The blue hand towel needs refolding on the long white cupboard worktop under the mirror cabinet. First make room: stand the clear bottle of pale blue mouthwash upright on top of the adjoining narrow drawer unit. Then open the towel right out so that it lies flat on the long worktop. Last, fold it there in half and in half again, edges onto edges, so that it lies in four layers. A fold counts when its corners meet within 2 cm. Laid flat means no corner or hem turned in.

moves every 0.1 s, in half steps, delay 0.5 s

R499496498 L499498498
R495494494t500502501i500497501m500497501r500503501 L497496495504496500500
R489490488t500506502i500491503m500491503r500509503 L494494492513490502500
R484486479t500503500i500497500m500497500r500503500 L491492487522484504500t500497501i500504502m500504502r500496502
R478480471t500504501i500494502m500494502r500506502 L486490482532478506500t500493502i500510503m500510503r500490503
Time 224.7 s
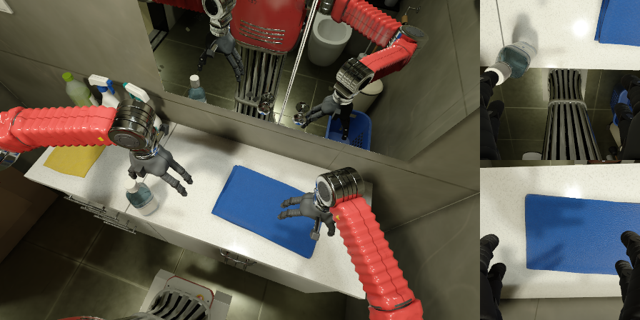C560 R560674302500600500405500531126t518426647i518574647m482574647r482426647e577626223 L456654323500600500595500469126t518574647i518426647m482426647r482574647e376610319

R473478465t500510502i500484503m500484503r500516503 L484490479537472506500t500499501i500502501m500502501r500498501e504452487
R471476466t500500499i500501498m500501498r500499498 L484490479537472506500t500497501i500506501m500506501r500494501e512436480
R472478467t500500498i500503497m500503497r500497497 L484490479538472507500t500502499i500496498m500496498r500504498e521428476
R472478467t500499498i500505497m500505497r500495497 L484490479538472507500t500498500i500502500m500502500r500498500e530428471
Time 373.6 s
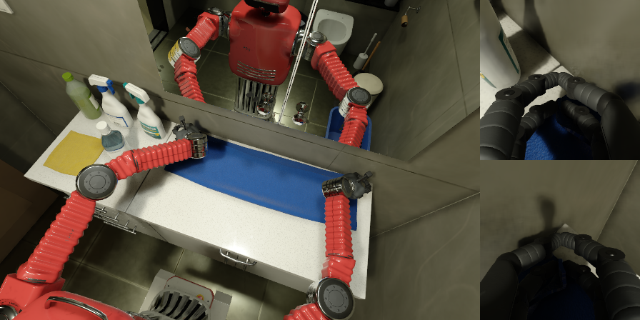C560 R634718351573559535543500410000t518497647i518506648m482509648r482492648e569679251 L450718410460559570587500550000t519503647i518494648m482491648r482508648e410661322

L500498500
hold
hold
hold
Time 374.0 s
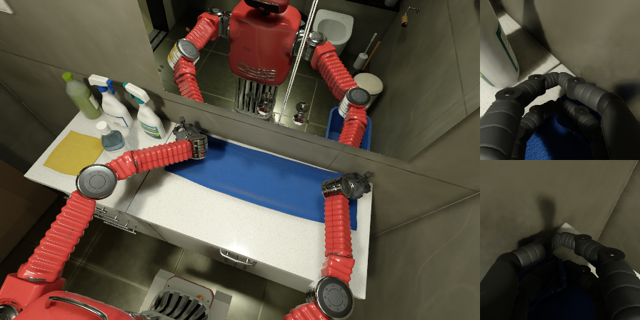C560 R634719351573559535543500410000t518497647i518506648m482509648r482492648e569680251 L450719410460559570587500550000t519503647i518494648m482491648r482508648e409663322

hold
hold
hold
hold
hold
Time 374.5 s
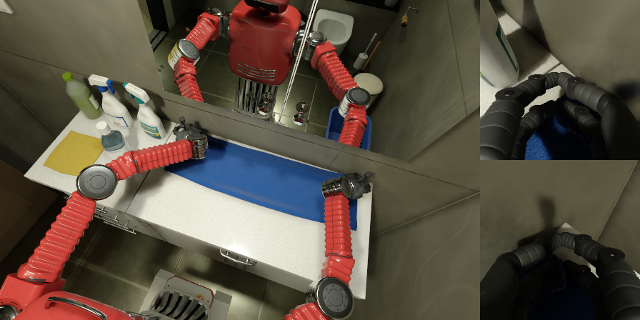C560 R634719351573559535543500410000t518497647i518506648m482509648r482492648e569680251 L450719410460559570587500550000t519503647i518494648m482491648r482508648e409663322

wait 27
Rt500526483i500461473m500459472 Lt500473483m500540473r500459472
R500496500t500519488i500470481m500468480r500532480 L500496500t500481488i500530481m500531481r500468480
Rt500508496i500485493m500482492r500517492 Lt500491495i500516492m500518492r500482492
R498494501t500496500i500501499m500498498r500501498 L500496500t500503499i500500498m500503498r500498498
R500494500t500499500i500499499m500496498r500503498 L500494500t500501499i500502499m500505498r500496498
R500494500t500496500i500503499m500499498r500501498 L500494500t500503499i500498499m500502497r500498497
R500496500t500499499i500500499m500497497r500503498 L500494500t500500499i500500499m500504497r500496497
R500494500t500496499i500503499m500500497r500500498 L500494500t500503500i500497499m500501497r500499497
R501488502t500499500i500501500m500498498r500501498 L501488502t500501500i500499500m500502498r500498497
R501470502t500496500i500504500m500502498r500498499 L501472502t500505500i500496500m500499498r500501498
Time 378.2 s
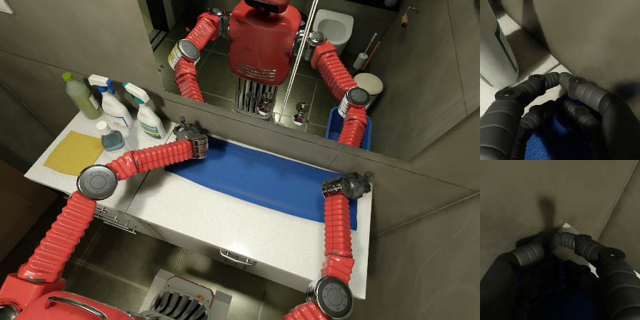C560 R634719351573559535543500410000t518495647i518506648m482509649r482491648e569680252 L450719410460559570587500550000t519505647i518494648m482491649r482509649e410663322

R501454502t500498500r500498499 L499454503t500502500i500498500m500500499r500500498
R499444498t500495500i500506500m500506499r500494500 L497444499t500505500i500495500m500496499r500503499
R495446494t500498500i500503500m500503501r500497501 L499446494t500502500i500497500m500497500
R488460486t500495500i500505500m500505502r500495501 L502462481t500505500i500494500m500493500r500506500
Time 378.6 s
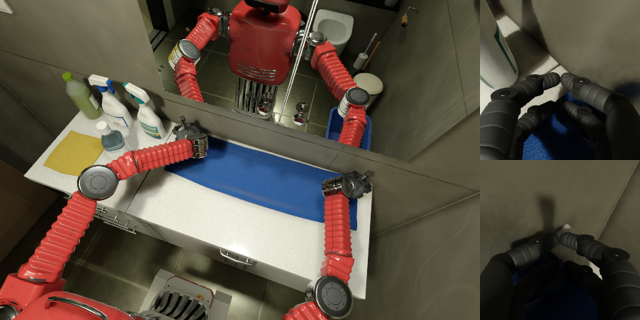C560 R634719352573559535543500410000t518492647i518508647m482510647r482491647e568679252 L450718411460559570587500550000t519507646i518492647m482490647r482510647e410663322

R482474478t500497500i500503500m500502502 L500474470t500502500i500497500m500497501r500503501
R484486477t500495500i500506500m500505500r500495500 L500484470t500505500i500495500m500495502r500505502
R486488482t500493500i500508500m500507500r500492500 L501486477t500507500i500493500m500493501r500507501
R493492490t500491500i500509500m500509500r500491500 L500494487t500510500i500490500m500491501r500509501
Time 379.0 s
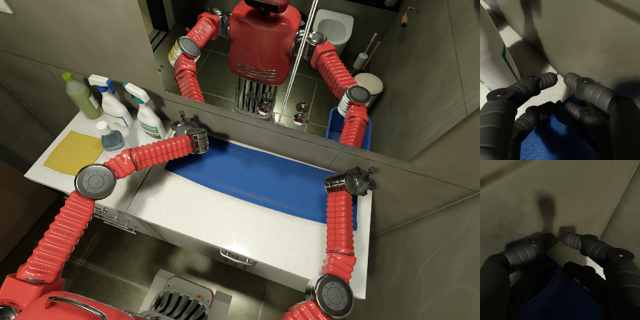C560 R634713352573559535543500410007t518488646i518511647m482512645r482489645e568676253 L451712411460559570587500550006t519511647i518489647m482489645r482511645e410660322

hold
hold
Lm500498500r500502500
hold
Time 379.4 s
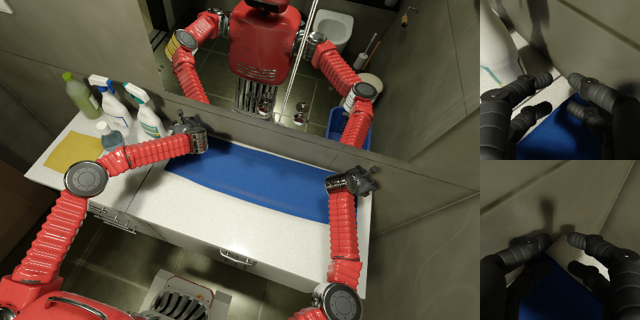C560 R632706349573559535543500410017t518483647i518516647m482516647r482484646e571674248 L451705407460559570587500550015t519515647i518484647m482484646r482516645e407654321

hold
R486500491500494500500t500499500i500502500m500501500r500499500 L505498488499506498500t500501500i500499500m500499500r500502500
R472504485499490503500t500498500m500502500r500498500 L514502475497514499500m500498500
R453506475496482505500t500496500i500504500m500504500r500496500 L523504457496524500500t500503500i500497500m500496500r500504500
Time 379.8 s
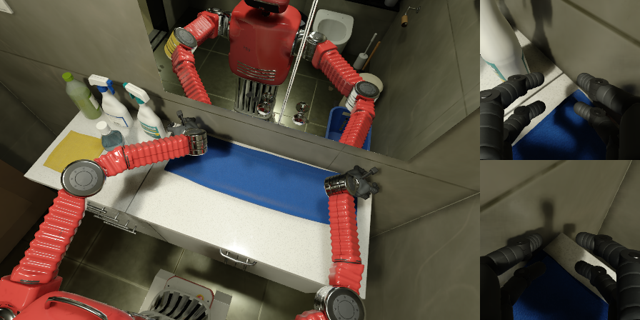C560 R630705348573559535543500410035t518475647i518525647m482525647r482475646e572673246 L451705405460559570587500550034t519525647i518475647m482476647r482524647e406654321

R438508471494476505500t500499500i500501500m500502500r500498500 L530508444493532499500t500501500i500499500m500498500r500501500
R431512466495474507500t500496500i500504500m500504500r500496500 L532510440490536498500t500504500i500496500m500496500r500504500
R428514465493472508500t500499500i500502500m500502500r500498500 L535512437490538498500t500501500i500498500m500499500r500501500
R429514467493472508500t500495500i500505500m500505500r500495500 L536510439491538500500t500504500i500495500m500496500r500504500
R429514467493472508500t500499500i500502500m500502500r500498500 L536512439491538500500t500501500i500499500m500499500r500501500
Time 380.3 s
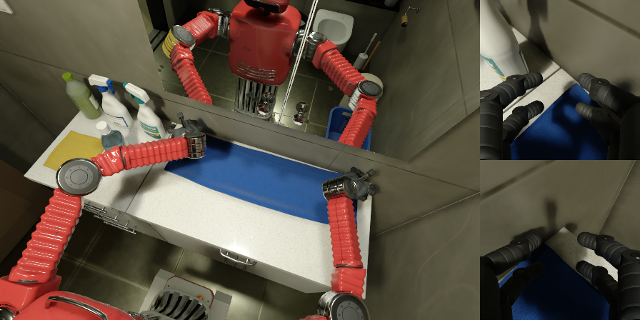C560 R626706346570560538548500412039t518473647i518527647m482527647r482473646e574674243 L453705402465560572590501543038t519527647i518473647m482473647r482527647e404652321

R429514467493472508500t500496500i500504500m500504500r500496500 L534512440490538498500t500504500i500496500m500496500r500504500
R428514465493470508500t500499500i500502500m500502500r500499500 L536512439490538498500t500501500i500499500m500499500r500501500
R428512465493470508500t500495500i500505500m500505500r500495500 L536510439490538498500t500504500i500496500m500496500r500504500
R432512468493472508500t500499500i500502500m500502500r500498500e507498465 L536510439491536500500t500501500i500499500m500499500r500501500
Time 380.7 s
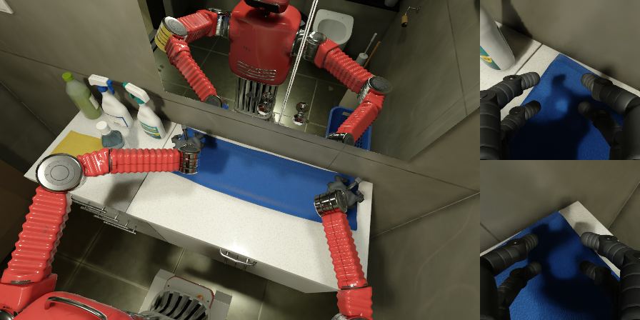C560 R611709340559565548564498423045t518469647i518530647m482530647r482470646e579674231 L461708389485564575598502518044t519530647i518470647m482470647r482530647e396647322

R439512473494476505500t500496500i500504500m500504500r500495500e505496470 L533512442491536500500t500504500i500496500m500495500r500505500
R450512478494482505500t500494500i500506500m500506500r500493500 L531514446491534500500t500501500i500499500m500499500r500501500
R470516486496490505500t500493500i500507500m500507500 L524518459493526499500t500504500i500495500m500496500r500505500
R487520493499496503500 L516522474495516498500t500507500i500493500m500493500r500507500
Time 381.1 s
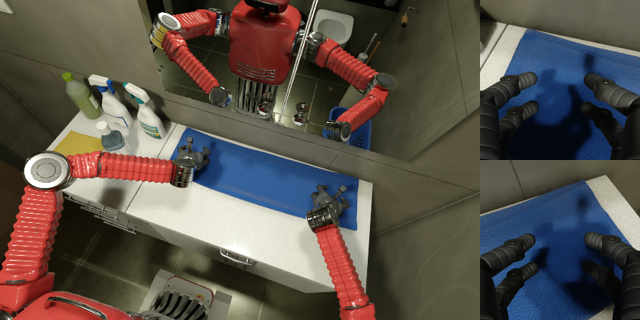C560 R596713333545570556579499438052t518466647i518534647m482534647r482466646e582675220 L469712377506569572599502490050t519533647i518467647m482467647r482533647e389646322

R498524496500498500500r500498500 L507526487497508499500i500493500r500507500
R499526498 L501528493
R499520494 L496522493
R495514487 L495514487e500500500
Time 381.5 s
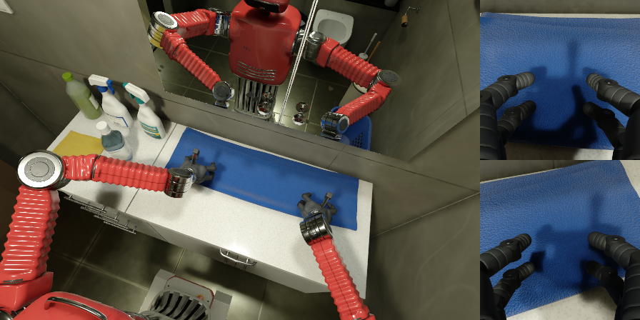C560 R585715328534574559587499451060t518462647i518538647m482538647r482462646e583675214 L476715366521573565595501467055t519536647i518465647m482464647r482536647e385646322

R491506469498500501500 L490506472
R485502454 L486500455498500501500
R482500444496500502500 L480498445496500502500m500499500
R481500442 L480498440
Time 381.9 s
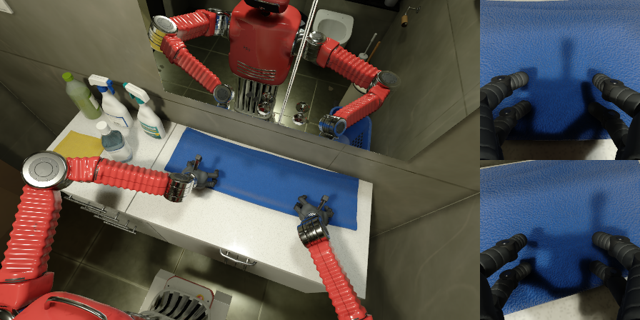C560 R583722328532574559588500452069t518457647i518543647m482543647r482458646e583677213 L478721362527574561592500460068t519542647i518458647m482458647r482542647e385649324

R482500439496500502500 L480498440496500502500r500501500
R481500438496500502500 L480500440e497486495
R479500439496500502500 L479500439496498502500
R479500439496500502500 L481498438496500502500m500499499
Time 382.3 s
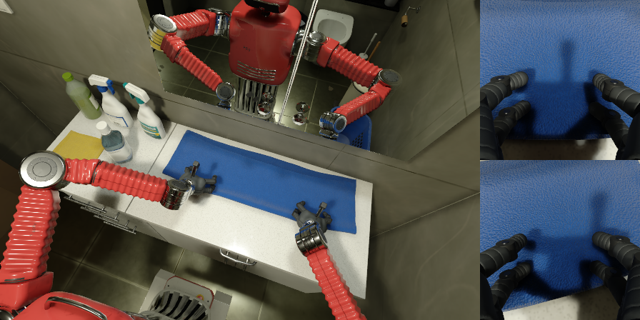C560 R581723321532575558588500453069t518457647i518543647m482543647r482457646e584678209 L476723356526575561592500460069t519542647i518458647m482458647r482542647e385649323

R481500438496500502500 L480498440496500502500
R480500440496500502500 L481498442496500502500
R481500442496500502500 L482498444496500502500
R483498446495500503500 L483498446r500501500e506486495
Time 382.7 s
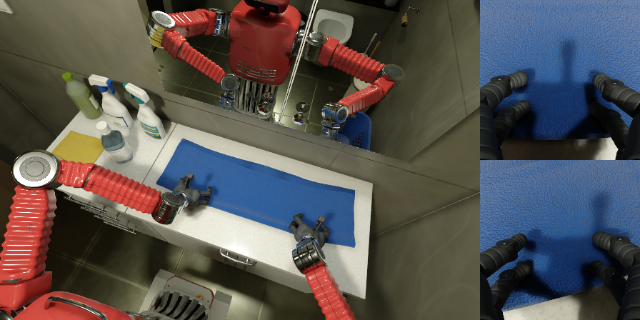C560 R577723309531576557588500453069t518457647i518543647m482543647r482457646e584678198 L472723343526576560592500460069t519542647i518458647m482457647r482543647e382646323

R487490457 L488490459498500501500m500499501
R492478472m500501500r500499501 L492476475
R496458488 L496456488
R501440497t500501500i500499500m500499500r500501500 L497440499t500499500i500501500m500502500r500499500
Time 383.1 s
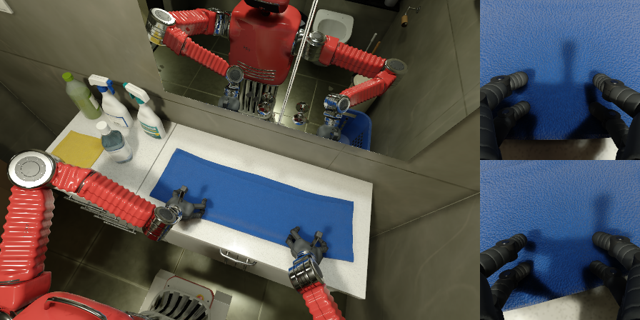C560 R573723297530577556588500453069t518457647i518543647m482543647r482457646e583678188 L468723331525578558592500460069t519542647i518458647m482457646r482543647e382644322

R513444504t500504500i500494500m500494500r500507500 L493444513500498500500t500496500i500505500m500505500r500495500
R530456514502498499500t500501500i500499500m500499500r500500499 L483456527t500499500i500501500m500501500r500499500
R549476524504494498500t500503500i500498500m500497500r500502500 L472476546502498499500t500498500i500502500m500503500r500497500
R563492530505492497500t500505499i500494499m500494499r500506499 L464490561505496497500t500494499i500508499m500508499r500492499e447506498
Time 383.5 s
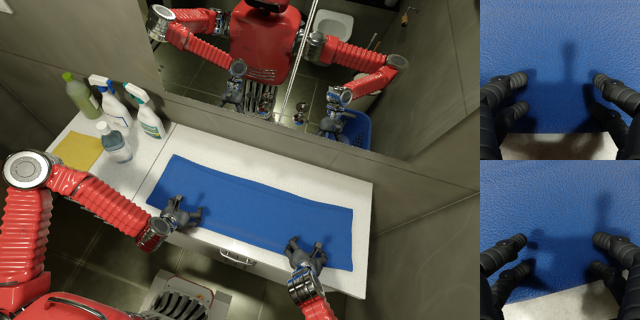C560 R570720289529579554588500453069t518457647i518543647m482543647r482457647e582677180 L465720323525579557592500460069t519542647i518458647m482456647r482543647e382641321

R573500532505492497500t500514498i500481497m500481497r500520497 L461500568505496497500t500499500i500501500m500501500r500499500
R574500534506492499500t500501500i500498500m500498500r500502500 L460500566506496499500t500497500i500503500m500503500r500497500
R575500536506492499500t500501501i500500501m500500501r500499501 L456502568506496499500i500501500m500501500r500499500
R576500533505494497500t500502501i500498501m500497501r500503501 L457500570505496497500t500492499i500511498m500511498r500489498
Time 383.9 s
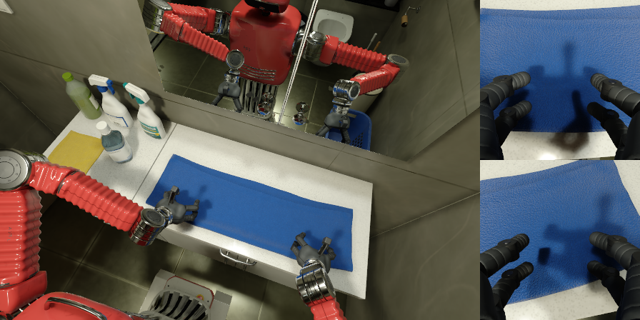C560 R575710291529578555589500454064t518460647i518540647m482540647r482459647e582676181 L463710327524578557592500461064t519540647i518460647m482459647r482541647e376637318

R576500533505494497500t500510499i500487498m500486498r500514498 L459502569505496497500t500499500i500501500m500501500r500499500e454516494
R574500534507492496500t500501500i500498500m500498500r500502500 L459500569506496499500t500497500i500502500m500502500r500498500
R574500534507492496500t500501500i500500501m500501500r500500501 L459500569506496499500t500496501i500503501m500503501r500497501
R573500532505494497500t500503500i500497500m500497500r500503500e507496530 L458500567505496497500
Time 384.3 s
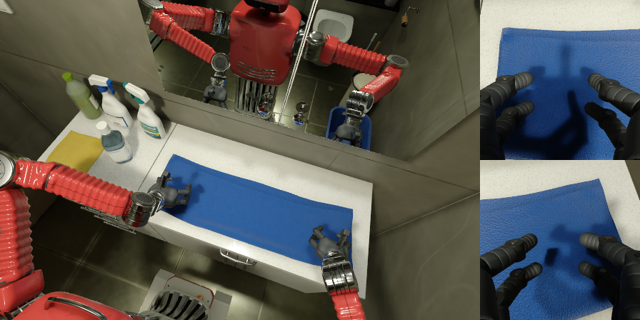C560 R590710299526576560591501459048t518467646i518531646m482531646r482469646e582676182 L455710342524576561593500464058t519537646i518464647m482462647r482537646e365639318

R562500529505494497500t500510498i500488497m500487497r500513497e506492529 L464500557505496497500t500495500
R548498523t500501500i500499500m500500501r500501500 L473500543i500503500m500502500r500498500
R530498509502498499500t500499501m500504501 L485498523t500492498i500511498m500511498r500489498
R509498504 L493498508t500499500i500501500m500501500r500499500
